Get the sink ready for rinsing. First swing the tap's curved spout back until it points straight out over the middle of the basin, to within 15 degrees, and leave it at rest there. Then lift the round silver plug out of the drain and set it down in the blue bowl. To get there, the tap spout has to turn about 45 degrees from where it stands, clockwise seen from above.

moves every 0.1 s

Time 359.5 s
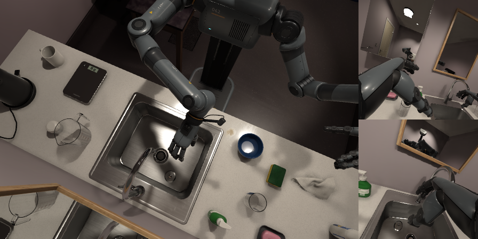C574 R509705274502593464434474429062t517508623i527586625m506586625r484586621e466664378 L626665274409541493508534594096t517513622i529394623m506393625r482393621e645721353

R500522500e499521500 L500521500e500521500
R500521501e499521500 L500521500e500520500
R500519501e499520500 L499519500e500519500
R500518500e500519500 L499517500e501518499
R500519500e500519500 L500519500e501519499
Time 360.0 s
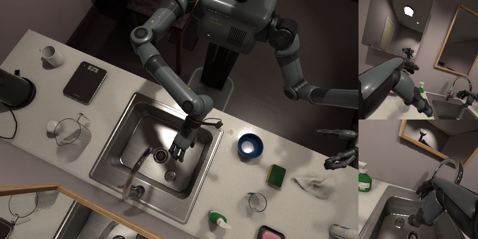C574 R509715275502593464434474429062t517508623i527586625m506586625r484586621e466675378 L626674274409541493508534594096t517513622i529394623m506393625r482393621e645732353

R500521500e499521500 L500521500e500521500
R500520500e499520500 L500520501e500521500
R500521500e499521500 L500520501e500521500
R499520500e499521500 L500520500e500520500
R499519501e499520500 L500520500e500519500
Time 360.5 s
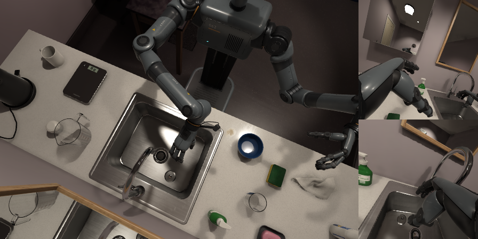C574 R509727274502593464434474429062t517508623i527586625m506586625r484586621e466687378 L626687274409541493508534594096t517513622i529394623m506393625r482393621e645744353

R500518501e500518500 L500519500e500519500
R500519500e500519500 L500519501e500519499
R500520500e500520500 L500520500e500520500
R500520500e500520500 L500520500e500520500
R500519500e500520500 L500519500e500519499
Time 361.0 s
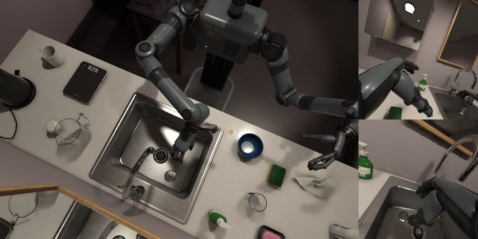C574 R509738275502593464434474429062t517508623i527586625m506586625r484586621e466698378 L626698274409541493508534594096t517513622i529394623m506393625r482393621e645754353

R500519500e500520500 L500519500e500520500
R500521500e500520500 L500520500e500520500
R500520500e500520500 L500519501e501520500
R500520500e500520500 L500520501e500520500
R500519501e499520500 L500520500e500520500
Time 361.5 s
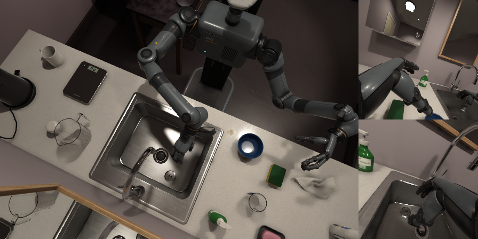C574 R509749274502593464434474429062t517508623i527586625m506586625r484586621e466709378 L626709274409541493508534594096t517513622i529394623m506393625r482393621e645765353

R500520501e499520500 L500520500e500520500
R500520500e500520500 L500519500e500520500
R500519500e500520500 L500519500e500520500
R500519500e500520500 L500520500e500520500
R500519500e500520500 L499519500e500520500
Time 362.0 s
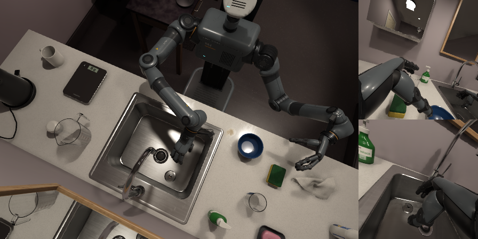C574 R509760275502593464434474429062t517508623i527586625m506586625r484586621e466720378 L626720274409541493508534594096t517513622i529394623m506393625r482393621e645776353

R500517500e500519500 L499517501e501518499
R500513500e500517501 L500513501e502516497
R500509500e500511501 L500509500e501511497
Re500506500 L500504500
R499501500
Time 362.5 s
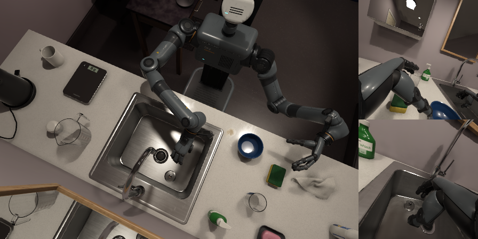C574 R509765274502593464434474429062t517508623i527586625m506586625r484586621e466727378 L626724274409541493508534594096t517513622i529394623m506393625r482393621e646783352

R500501501 L500501501
hold
hold
hold
R495506495t500506500i500496500m500494500r500495500
R489514490t500512500i499490500m500489500r501489500
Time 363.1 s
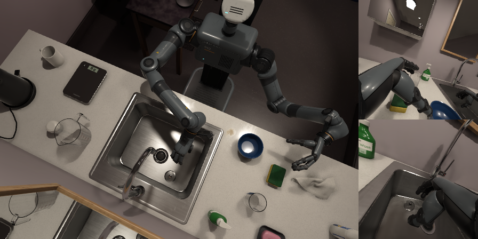C574 R508766274502593464434474429060t517509623i527585625m506585625r484585621e466728378 L626725274409541493508534594096t517513622i529394623m506393625r482393621e646783352

R483522483t500512500i499489500m500488500r501488500
R479527478t500504500i500495500m500495500r500495500
R476529476t500502500i500496500m500497500r500497500
R476530477499500500500t500499500m500499500
R478527478t500506499i500494499m500497499
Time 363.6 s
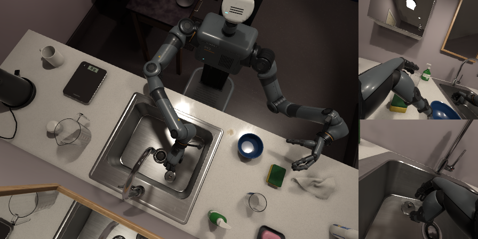C574 R497780262502594465434475429039t517518624i526574625m506574625r485574621e469734376 L626725274409541493508534594096t517513622i529394623m506393625r482393621e646783352

R480525480t500499500i500499500m500499500
R485518485t500505500i500497500m500498500
R490512491t500500501i500501500m500501500
R495505496i500501500
Rm500501500
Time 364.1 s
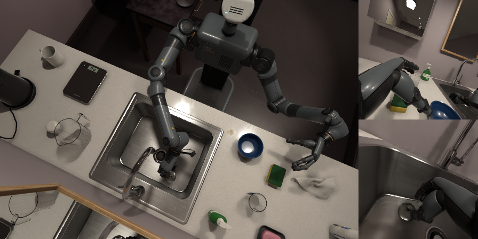C574 R490789255502593464434475429035t517521624i526572625m506573624r485574621e474738374 L626725274409541493508534594096t517513622i529394623m506393625r482393621e646783352

Rt500499500
hold
R500502500
R500508498
R499516495
R498523491
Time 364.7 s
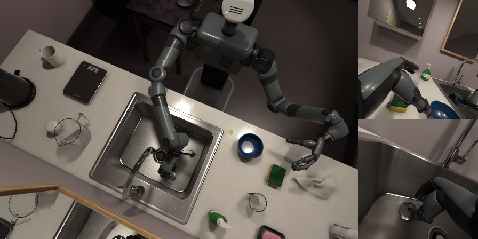C574 R490792254502593464434474429036t517520624i526573625m506573624r485574621e476740373 L626725274409541493508534594096t517513622i529394623m506393625r482393621e646783352

R497526489
R498521491
R499513493
R499506497
R499506499
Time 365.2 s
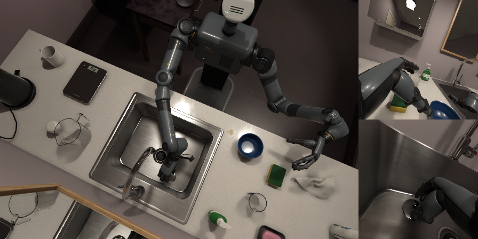C574 R489800250502593464434474429036t516520624i526573625m506573624r485574621e483743370 L626724275409541493508534594096t517513622i529394623m506393625r482393621e646783352

Rt501501500
hold
Rt501504500i500497500m500498500r500497500
R499503499t501506500i499494500m500495500r500495500
R499500499r500495500
R499500499t501506500i499494500m500495500r500495500
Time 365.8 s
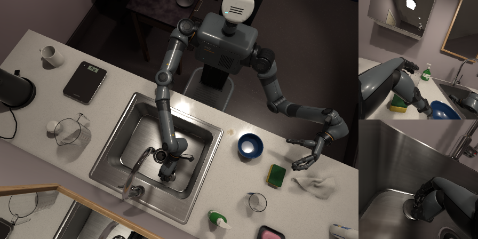C574 R489801250502593464434475429026t517525624i525567625m506569624r486568621e483743370 L626725274409541493508534594096t517513622i529394623m506393625r482393621e646783352

R500499500t500505500i499494500m500495500r500495500
Rt500504500i499494500m500495500r500495500
Rt500505500i500499500m500495500r500495500
Rt500500499m500495500r500495500
Rm500495500r500494500
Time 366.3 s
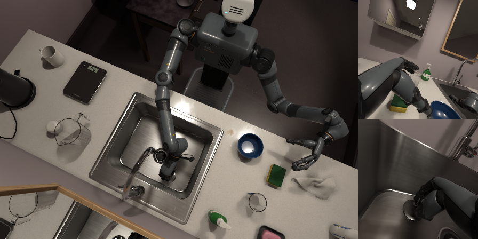C574 R489800250502593464434474429017t517529623i525564625m506561625r486560621e483743370 L626725274409541493508534594096t517513622i529394623m506393625r482393621e646783352

Rt500499500m500495500r501494500
Ri500498499m500500499
Rt501507499i500494499m500499499
Rt501512497i499492498m500498499
hold
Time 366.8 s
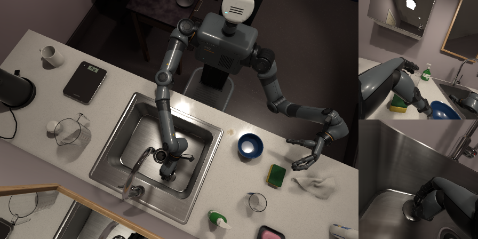C574 R489800250502593464434474429013t517530623i525561625m506559624r487555621e483743370 L626725274409541493508534594096t517513622i529394623m506393625r482393621e646783352

R500499500t501513496i499492497m500497498
R500493500t502515496i499491497m500496498
R500485500t502516495i499490496
R500478501t502517494i499489496m500494498r500499500
R500475501t502517495
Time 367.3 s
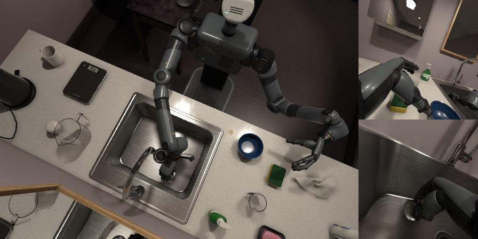C574 R489793250502593464434474429012t516531623i525561624m506559624r487555621e481741370 L626725274409541493508534594096t517513622i529394623m506393625r482393621e646783352

R500479500i499488496r500499500
R500486500
R500493500
hold
hold
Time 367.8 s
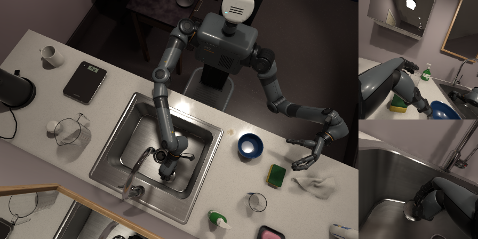C574 R489788250502593464434474429012t516531623i525560624m506558624r487554621e480738371 L626725274409541493508534594096t517513622i529394623m506393625r482393621e646783352

R503493504
R506484508
R511472513t503518494e485492507
R514463518t503517495i499489497e483487508
R517457521t504518494i499489496
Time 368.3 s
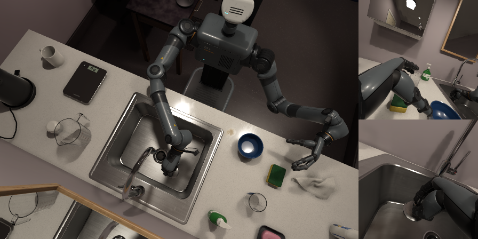C574 R494775257502593463434474430012t516531623i525561625m506558624r487554621e474734373 L626725274409541493508534594096t517513622i529394623m506393625r482393621e646783352

R518454522t504520493i499487495m500493497
R520454522501499500500t504523492i499485495m500492497
R521455522501498500500t503524491i499485494
R524457521501497500500
R528459519501496501500
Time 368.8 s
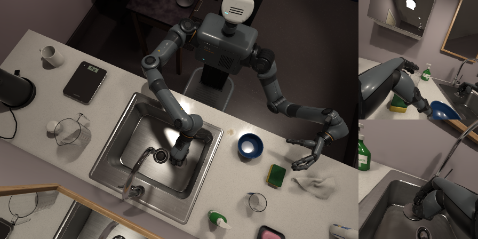C574 R506751268503593464436474427007t517534622i524557624m506559625r487554621e469722377 L626725274409541493508534594096t517513622i529394623m506393625r482393621e646783352

R533462517501493501500i499488496m500489495r500498500
R538465515501491501500t502518494i499488496
R542469512500489502500t502515495i499489496m500489495
R545473510500487502500t501513496i499491497m500490496
R546477509501487502500t501514496e516493493
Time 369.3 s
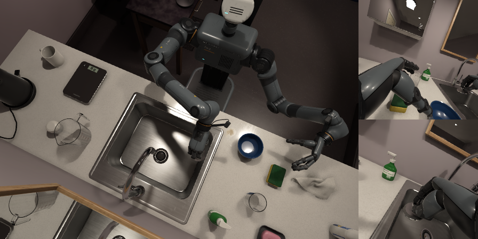C574 R528734275506594465453472416007t518533623i524557624m506558625r487552621e473713376 L626725274409541493508534594096t517513622i529394623m506393625r482393621e646783352

R548480509501487502500m500491496
R549485509501487502500
R550488509500487502500
R550494510500487502500
R551498510500488502500
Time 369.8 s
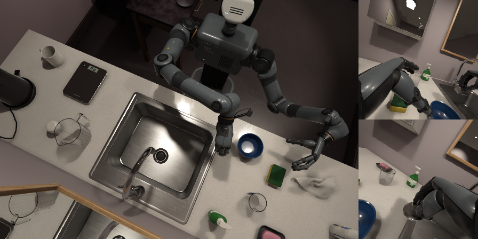C574 R555728280510594469475472407008t518533623i524557624m506558625r487552621e485710371 L626725274409541493508534594096t517513622i529394623m506393625r482393621e646784352

R551502509500489501500
R551505510500490501500
R550507510500490501500
R548508509500490501500e528505493
R542509508500492501500
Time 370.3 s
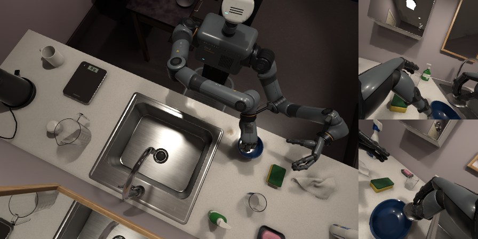C574 R583732285513595472494472404008t518533623i524557624m506558625r487552621e500710367 L626725274409541493508534594096t517513622i529394623m506393625r482393621e646783352

R533510507500493501500
R518511504
R506512502
R500508500t500514495
hold
